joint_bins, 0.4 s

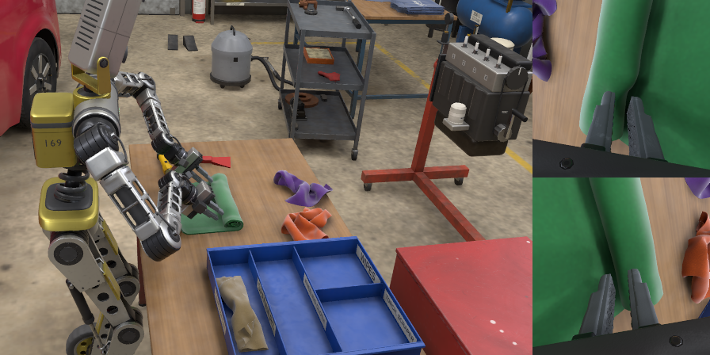R joints 34 31 -79 120 -6 -80 -9, 407 -48 40, 73 14 -67, 68 0 73, 15. L joints 57 56 -103 128 -3 -64 9, 405 165 40, 73 -14 -67, -68 0 -73, 15. Torso joints 433. Base. Camera 96 -1705 1130, 24 84 -49, 97 -23 7

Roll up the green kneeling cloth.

145 123 147 128 188 113 109 49 159 128 133 129 201 132 102 48 129 128 128 128
